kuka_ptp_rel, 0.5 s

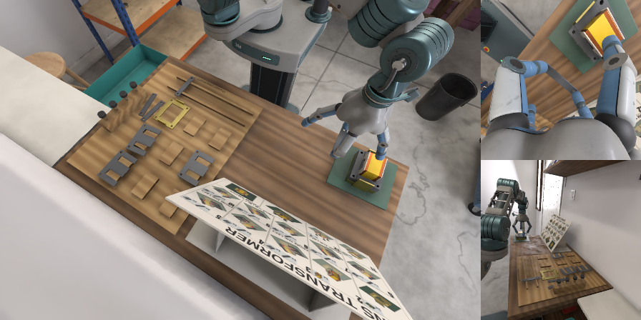R joints 17 -88 43 68 -1 70 70, 371 409 119, -1 -1 -100, 100 3 -1, 72, tips 0 -45 157, 98 0 155, 0 46 158, -98 0 156. Torso joints 589. Base. Camera 758 335 617, -37 -21 -91, -51 86 1

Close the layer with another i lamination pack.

PTP_REL {A1 -10.71, A2 8.64, A3 10.46, A4 -10.32, A5 1.02, A6 -0.20, A7 0.83}
GRIP(57.0)
SET_torso({t1 3.7})
